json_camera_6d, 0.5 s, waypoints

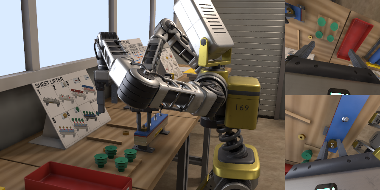R 5 131 1267, -2 97 24, 96 -4 26, 28. L -115 31 1046, -2 97 24, -27 22 -94, 110. Base. Camera 526, 2 -97 -24
{"right": {"position": [0.005, 0.131, 1.267], "rotation": [-0.265, -0.236, 0.935, 0.964, -0.044, 0.262], "gripper": 0.028}, "left": {"position": [-0.115, 0.031, 1.046], "rotation": [0.964, 0.079, -0.254, -0.265, 0.223, -0.938], "gripper": 0.110}, "base": [0.000, 0.000, 0.000]}

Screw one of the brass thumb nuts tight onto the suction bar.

{"right": {"position": [0.005, 0.131, 1.266], "rotation": [-0.289, -0.227, 0.930, 0.957, -0.052, 0.285], "gripper": 0.043}, "left": {"position": [-0.115, 0.031, 1.046], "rotation": [0.964, 0.079, -0.254, -0.265, 0.223, -0.938], "gripper": 0.110}, "base": [0.000, 0.000, 0.000]}
